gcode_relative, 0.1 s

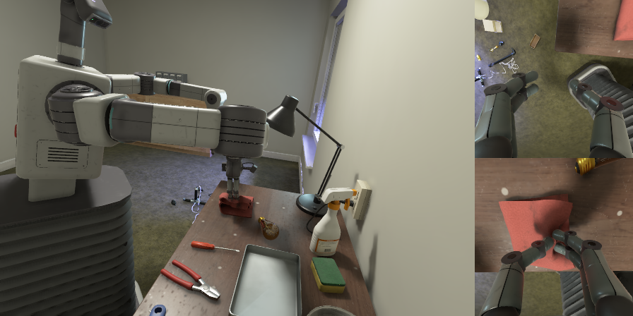R 543 -192 827, 8 -7 -99, -68 -73 0, 0, tips 0 -9 144, 12 6 146, -12 7 146. L 607 100 913, 5 -5 -100, -68 -73 1, 49, tips 0 34 145, 12 -32 147, -12 -32 147. Camera 49 -885 1297, 54 77 -35, 83 -54 9

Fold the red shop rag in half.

T1 G91 G1 X-0.9 Y-1.4 Z-8.1 A1.0 B1.1 C0.1 S0.0
T2 G91 G1 X0.0 Y0.0 Z0.0 A0.0 B0.0 C0.0 S48.6
